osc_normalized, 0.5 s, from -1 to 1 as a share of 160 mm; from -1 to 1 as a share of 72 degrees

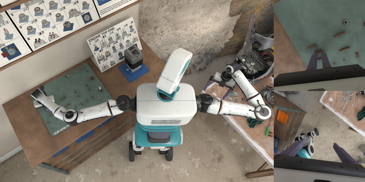R 196 -388 179, -18 10 -98, -50 -87 0, 128. L 141 788 22, 0 0 -100, 33 -94 0, 17. Base. Camera -430 190 1465, 45 -2 -89, -1 -100 2

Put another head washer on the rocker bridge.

[0.000, 0.000, 0.000, 0.000, 0.000, 0.000, -1.00, 0.027, -0.044, 0.443, 0.000, 0.000, 0.000, 0.99, 0.000, 0.000, 0.000]
